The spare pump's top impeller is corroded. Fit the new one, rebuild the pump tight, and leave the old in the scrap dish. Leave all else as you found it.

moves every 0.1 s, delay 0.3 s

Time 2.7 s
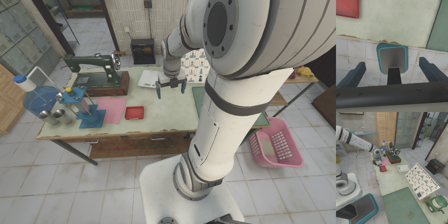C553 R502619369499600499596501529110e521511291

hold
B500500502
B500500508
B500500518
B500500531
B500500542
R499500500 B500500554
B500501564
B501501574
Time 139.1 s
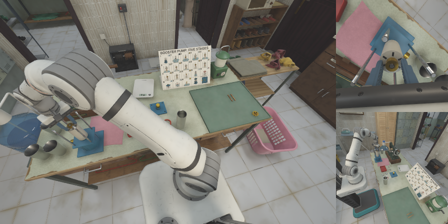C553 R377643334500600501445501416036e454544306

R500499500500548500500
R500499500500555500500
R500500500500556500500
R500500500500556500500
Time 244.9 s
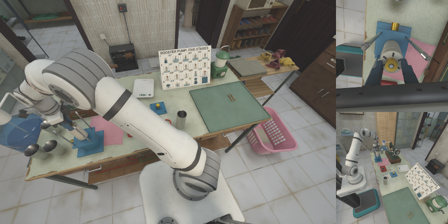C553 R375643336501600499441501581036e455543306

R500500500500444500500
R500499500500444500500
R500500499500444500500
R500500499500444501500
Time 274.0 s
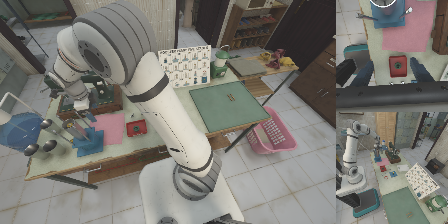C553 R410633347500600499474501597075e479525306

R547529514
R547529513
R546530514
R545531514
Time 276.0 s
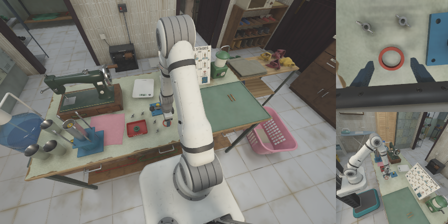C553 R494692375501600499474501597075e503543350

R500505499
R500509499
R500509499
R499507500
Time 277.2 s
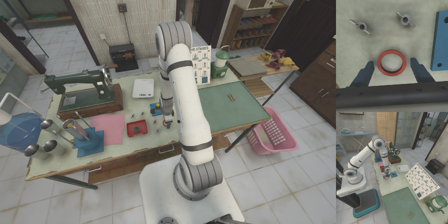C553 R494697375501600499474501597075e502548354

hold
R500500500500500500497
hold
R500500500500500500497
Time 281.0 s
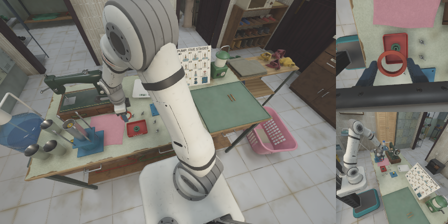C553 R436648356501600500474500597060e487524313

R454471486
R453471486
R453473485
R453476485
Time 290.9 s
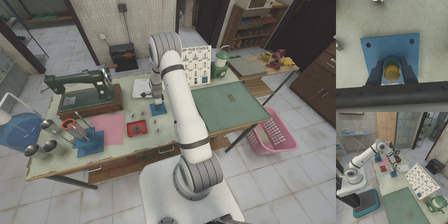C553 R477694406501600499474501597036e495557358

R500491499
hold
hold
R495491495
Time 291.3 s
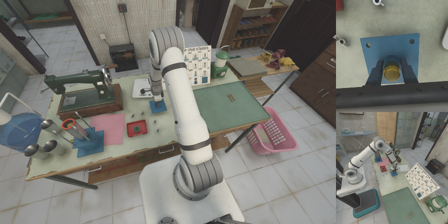C553 R477687406501600499474501597036e496552356

R488485491
R479478486
R473474482
R467469477
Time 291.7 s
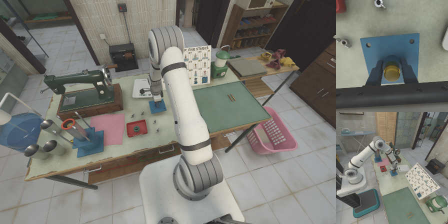C553 R476686405501600499474501597036e496551355

R463466473
R461464473
R462463473
R462463474
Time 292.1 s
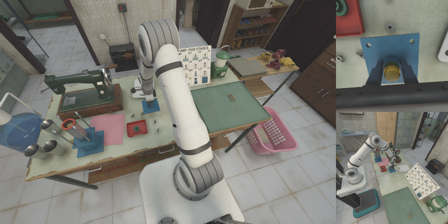C553 R463675397501600499474501597036e491544346

R462463475
R461464475
R461465475
R461464474
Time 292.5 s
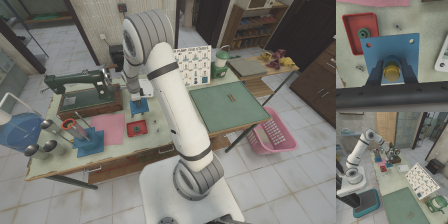C553 R447661385501600499474501597036e486536334

R461463474
R461464474
R461465474
R461466473
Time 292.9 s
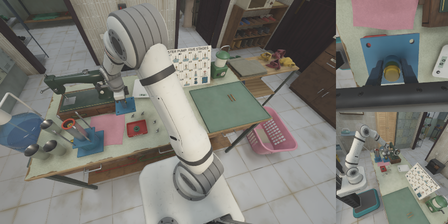C553 R431647375501600499474501597036e483531323

R461467472
R460468473
R459468473
R458469472
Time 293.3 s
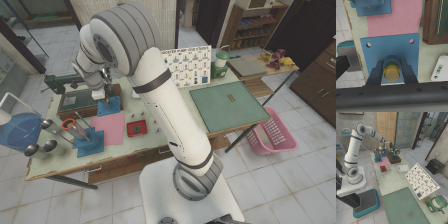C553 R415634363501600499474501597036e480528314

R458471471
R460476472
R462483473
R466490476
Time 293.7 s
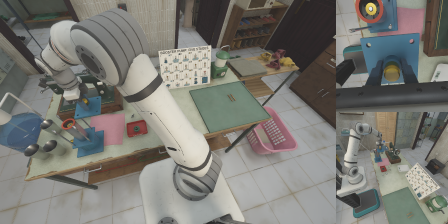C553 R397622351501600499474501597036e475529308

R471496479
R477499484
R483502489
R490505493
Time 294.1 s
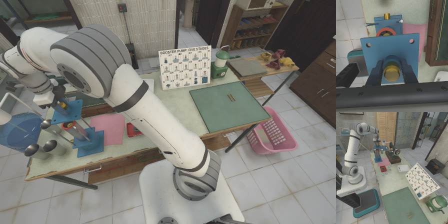C553 R382616341501600499474501597036e467533305

R495507496
R499507498
R500506499
R501504500
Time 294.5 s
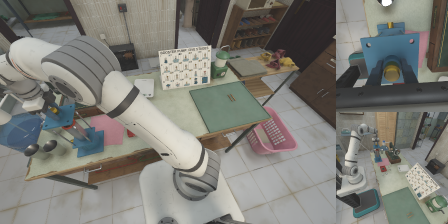C553 R375619336501600499474501597036e461537303

R501503500
R501501500
R501500500
hold
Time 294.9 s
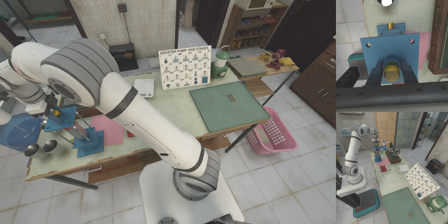C553 R375623336501600499474501597036e460538304

hold
hold
hold
hold
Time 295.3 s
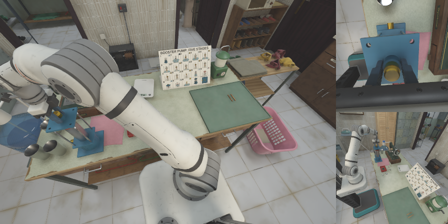C553 R375624336501600499474501597036e460538304

R501496499
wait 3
R501498500
R502499500
R502501500
R501502499
R501502499
R501502499
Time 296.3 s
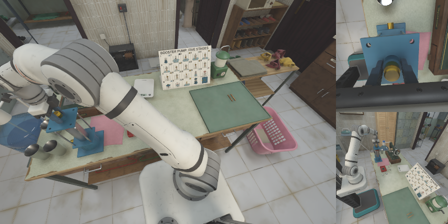C553 R375625336501600499474501597036e460538304

hold
hold
hold
R500501500
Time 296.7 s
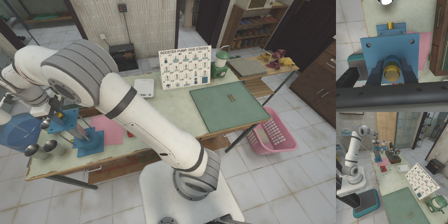C553 R375627336501600499474501597036e459539304

R501506500
R501509500
R501506500
R501504499
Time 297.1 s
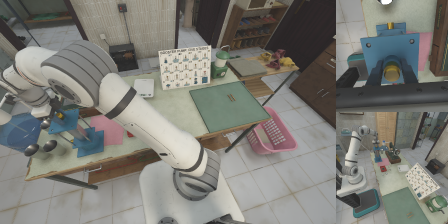C553 R375629336501600499474501597036e459539304

R501502499
R501500499
hold
hold
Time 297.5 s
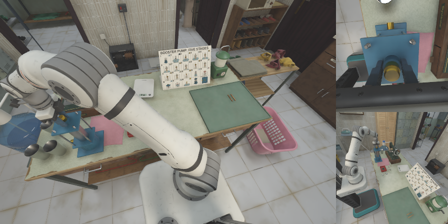C553 R375633336501600499474501597036e458540305

R501500500500500500516
hold
hold
hold
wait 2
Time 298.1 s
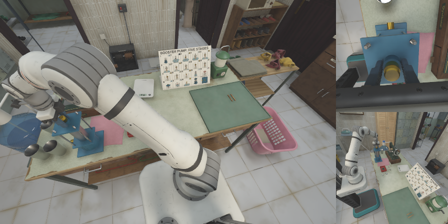C553 R375633336501600499474501597043e457540305

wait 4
R500500500
hold
hold
R500491500
R500481500
R500472500
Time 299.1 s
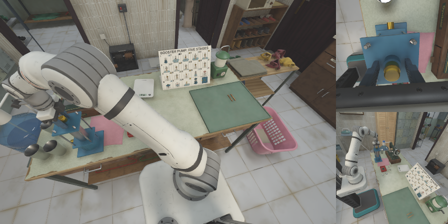C553 R375633336501600499474501597052e457540305

R501469501500501500493
R503472503500504500500
R506479505500507500500
R512487511500508500500
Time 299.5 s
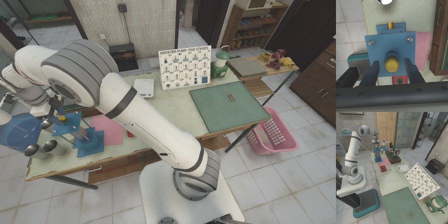C553 R375625336501600499474501597052e459538304

R518495518500508500500
R523504522500508500500
R525513524500509500500
R528523526500509500500
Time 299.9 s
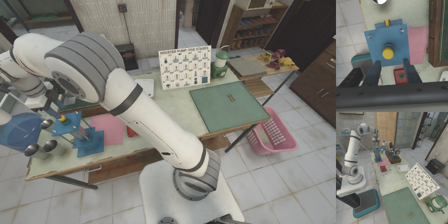C553 R379617340501600499484501599045e463535304

R531531529500508500500
R533536530500508500500
R532538528500509500500
R532539526500509500500
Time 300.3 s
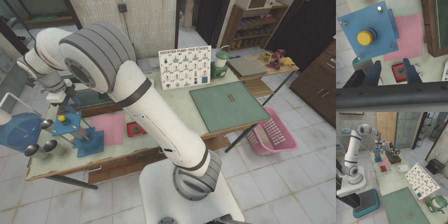C553 R392626352500600499498501600045e469533310

R533539526500508499500
R532539526501508499500
R531540526501508500500
R530541526500509500500
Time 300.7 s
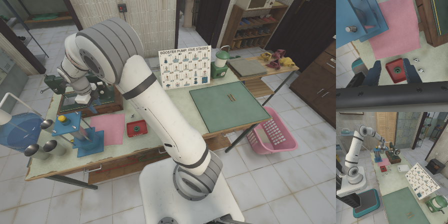C553 R404640363500600498509502600045e471534315

R530542527500509500500
R529542527500508500500
R528541525501508500500
R526541524501508500500
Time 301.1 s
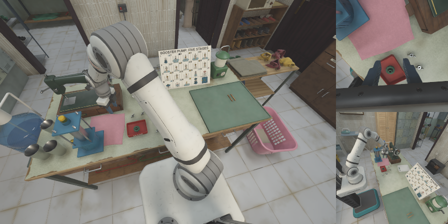C553 R417658374500600498521501598045e471538325

R524541522500509500500
R518537516500509500500
R512531510501508500500
R506523504501508500500
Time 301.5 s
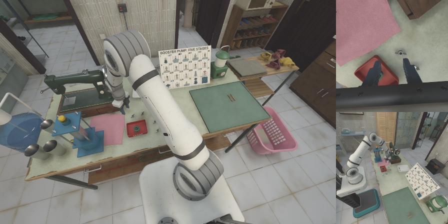C553 R429676385500600499533501594045e471547336

R502518501500508500500
R500510500500505500500
hold
hold
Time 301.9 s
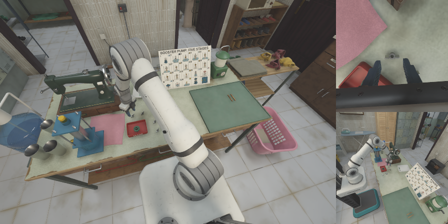C553 R433689389500600499546501589045e470556344

hold
R500506500
R500513500
R500515500
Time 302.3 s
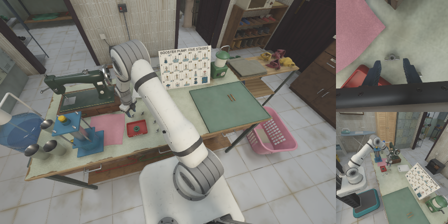C553 R433690389500600499547501588045e470557344

R499512500
R499508500
R500506500
R500506500
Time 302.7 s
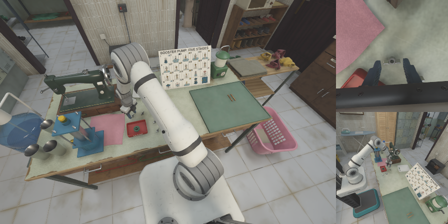C553 R433695389500600499547501588045e469560346

R500505501
hold
hold
R500499499500500500460
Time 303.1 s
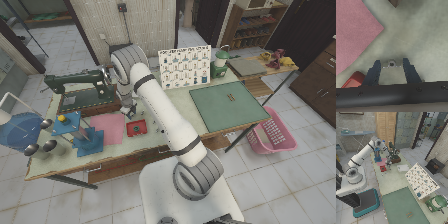C553 R433697389500600499547501588045e468562347

R500499499500500500460
R500500500500500500460
R501500500500500500462
hold
R500500500
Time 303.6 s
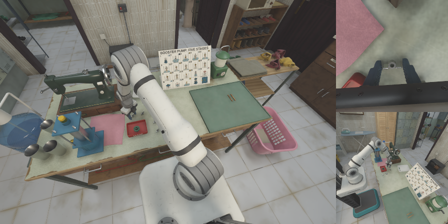C553 R433698389500600499547501588038e468563347

R500499500
R500492500
R500485500
R500480500
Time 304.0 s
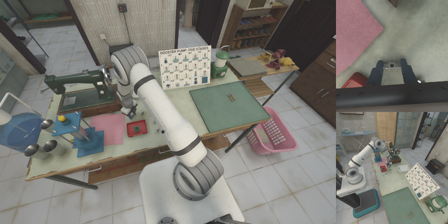C553 R433698389500600499547501588035e468563347

R500481500
R500488500
hold
hold
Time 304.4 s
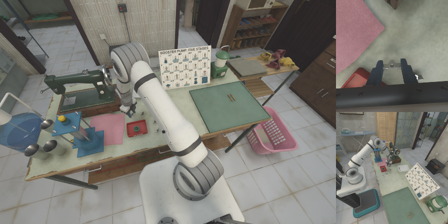C553 R433690389500600499547501588035e469558345

R496492498500497500500
R492483495500494500500
R487474491500492500500
R484468489500492500500
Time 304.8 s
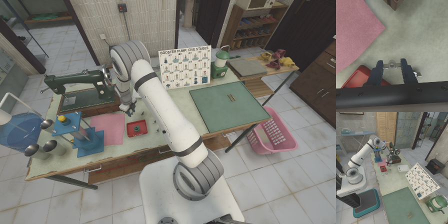C553 R433689389500600499547501588035e470557344

R480460487500493500500
R478454484500493500500
R476451483500492500500
R475451484500492500500
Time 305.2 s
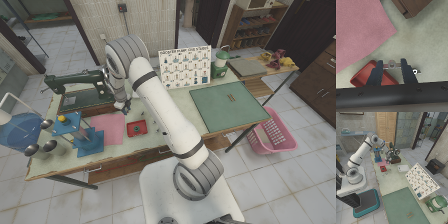C553 R427678385500600499537501593035e470551339

R475451485499493500500
R476451484499493500500
R475453484500492500500
R474456483500492500500
